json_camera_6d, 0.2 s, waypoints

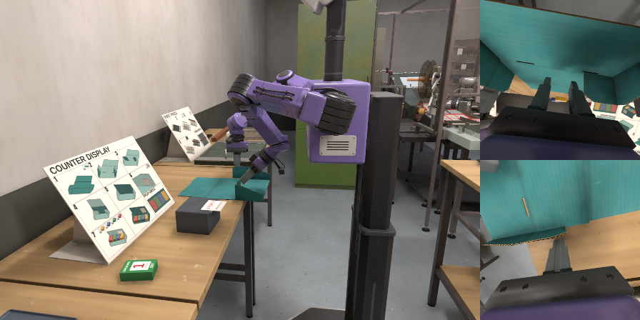R -14 34 1529, 0 99 14, -98 -3 21, 0. L 20 78 1362, -64 67 37, -25 27 -93, 36. Base. Camera 1374, -3 -96 -27
{"right": {"position": [-0.014, 0.034, 1.529], "rotation": [-0.216, 0.137, -0.967, -0.976, -0.031, 0.214], "gripper": 0.000}, "left": {"position": [0.020, 0.078, 1.362], "rotation": [0.723, 0.691, 0.000, -0.254, 0.265, -0.930], "gripper": 0.036}, "base": [0.000, 0.000, 0.000]}

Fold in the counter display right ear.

{"right": {"position": [-0.013, 0.066, 1.536], "rotation": [-0.259, 0.125, -0.958, -0.966, -0.045, 0.255], "gripper": 0.000}, "left": {"position": [0.022, 0.096, 1.366], "rotation": [0.702, 0.712, 0.014, -0.253, 0.267, -0.930], "gripper": 0.036}, "base": [0.000, 0.000, 0.000]}
